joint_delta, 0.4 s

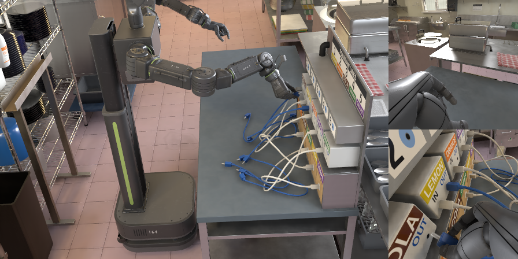R joints 82 33 -85 74 44 -76 161, 718 -233 195, 72 28 -63, -2 -91 -41, 6, tips 14 25 105, 14 49 106, 6 38 53, -8 37 47, -18 35 43. L joints 37 107 -52 135 39 -33 121, 446 355 228, 42 -50 -76, -77 -64 0, 17, tips 13 -19 104, 13 -60 105, 5 -37 62, -8 -34 56, -18 -33 50. Torso joints 717. Base. Camera 412 -1928 1178, -7 83 -55, 100 2 -9

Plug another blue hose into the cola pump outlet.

R500500500500500500500494t503515495i501485495m500500500r500500500l500499500 Lt500500500i500501500m500500500r500500500l500500501 B500500500
